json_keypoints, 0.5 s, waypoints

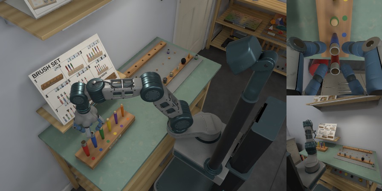R 495 413 212, 1 0 -100, -73 68 -1, 47, tips 0 -33 157, 32 0 157, 0 33 157, -33 0 157. Base. Camera -86 751 1184, 39 -52 -76, -80 -60 0
{"arm": {"points": [494.0, 413.7, 332.0, 519.1, 390.8, 212.2, 470.1, 436.0, 211.9], "thumb": [0.0, -33.0, 157.4], "index": [32.5, 0.0, 157.1], "middle": [0.0, 32.7, 157.1], "ring": [-32.5, 0.0, 157.2]}, "base": [0.0, 0.0, 0.000]}

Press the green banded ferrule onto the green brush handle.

{"arm": {"points": [475.7, 387.4, 336.0, 500.1, 364.3, 216.1, 451.8, 410.1, 215.9], "thumb": [0.0, -32.9, 157.5], "index": [32.7, 0.0, 157.2], "middle": [0.0, 32.5, 156.9], "ring": [-32.4, 0.0, 157.0]}, "base": [0.3, 0.0, 0.000]}
